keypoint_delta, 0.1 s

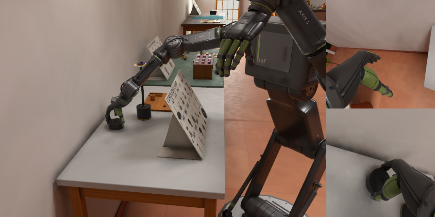R -262 680 1412, 0 100 0, -83 0 57, 74, tips 15 2 125, 24 91 125, 6 92 125, -10 40 59, -21 40 54. L 181 224 781, 0 100 0, 82 0 57, 96, tips 15 12 123, 21 -106 124, 4 -106 125, -13 -107 122, -28 -104 102. Base. Camera 708, -1 40 92, 100 3 0

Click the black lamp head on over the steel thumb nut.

R500492499488500508512500491t500514500i499494501m500494499r500501498l500500498 L501500500 B500500500
